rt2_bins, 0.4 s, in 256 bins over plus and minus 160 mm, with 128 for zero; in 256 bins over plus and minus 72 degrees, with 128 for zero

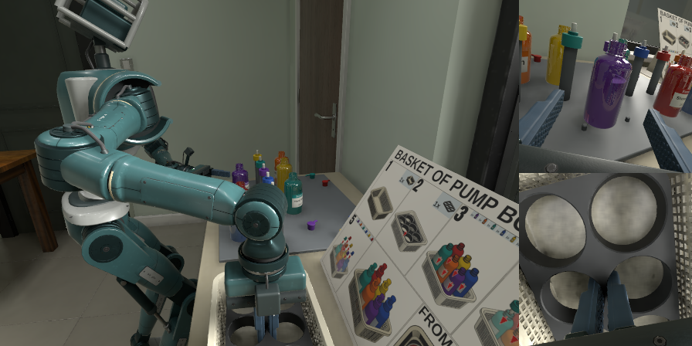R 78 -723 855, 0 0 -100, 87 -49 0, 6. L 296 -148 887, 51 -86 0, -86 -51 0, 84. Base. Camera -114 -1010 1241, 52 78 -34, 82 -57 -4

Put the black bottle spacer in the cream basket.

0 128 128 119 128 128 128 255 128 128 128 128 128 128 60 128 128 128
